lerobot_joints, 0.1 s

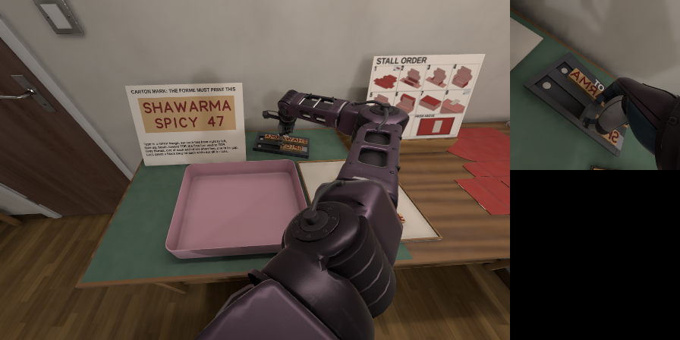R joints 45 89 -56 83 69 -66 60, 394 -571 62, -11 19 -97, 49 -84 -22, 14, tips 13 21 104, 12 55 106, 5 38 53, -9 36 47, -18 35 43. Torso joints 606. Base. Head -49 49. Camera 102 -63 524, 43 -50 -75, -76 -65 0
{"j1.pos": 45.3, "j2.pos": 88.7, "j3.pos": -55.9, "j4.pos": 82.8, "j5.pos": 69.2, "j6.pos": -65.8, "j7.pos": 60.2, "grip.pos": 17, "thumb_x.pos": 12.7, "thumb_y.pos": 20.5, "thumb_z.pos": 104.3, "index_x.pos": 12.4, "index_y.pos": 55.4, "index_z.pos": 105.7, "middle_x.pos": 5.2, "middle_y.pos": 38.1, "middle_z.pos": 52.7, "ring_x.pos": -8.8, "ring_y.pos": 35.6, "ring_z.pos": 46.8, "little_x.pos": -18.5, "little_y.pos": 35.5, "little_z.pos": 42.5, "t1.pos": 605.6, "forward.pos": 0.0, "left.pos": 0.0, "turn_left.pos": 0.0, "pan.pos": -49.3, "tilt.pos": 48.6}

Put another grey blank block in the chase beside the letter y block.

{"j1.pos": 46.3, "j2.pos": 85.5, "j3.pos": -55.0, "j4.pos": 80.7, "j5.pos": 66.8, "j6.pos": -68.1, "j7.pos": 61.5, "grip.pos": 0, "thumb_x.pos": 14.5, "thumb_y.pos": 39.8, "thumb_z.pos": 98.6, "index_x.pos": 15.5, "index_y.pos": 36.0, "index_z.pos": 99.3, "middle_x.pos": 5.2, "middle_y.pos": 38.1, "middle_z.pos": 52.6, "ring_x.pos": -9.0, "ring_y.pos": 35.8, "ring_z.pos": 46.7, "little_x.pos": -18.0, "little_y.pos": 35.0, "little_z.pos": 42.9, "t1.pos": 605.6, "forward.pos": -0.1, "left.pos": -0.1, "turn_left.pos": 0.0, "pan.pos": -49.1, "tilt.pos": 48.6}
